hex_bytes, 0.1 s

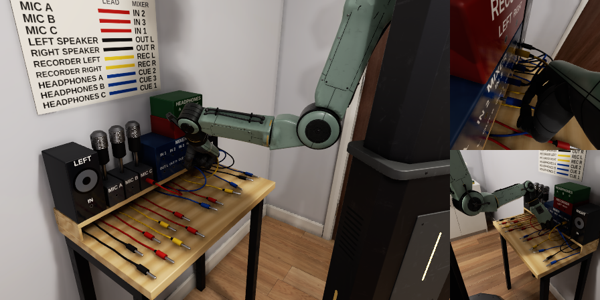R -104 463 916, -36 92 12, 65 16 74, 0, tips 22 46 128, 25 66 131, 8 53 76, -14 51 68. Base. Camera 539, 1 39 92, 100 -2 0

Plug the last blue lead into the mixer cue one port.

83D7F68167ED8317F0FFF800800800800800800800800800800800800800800800
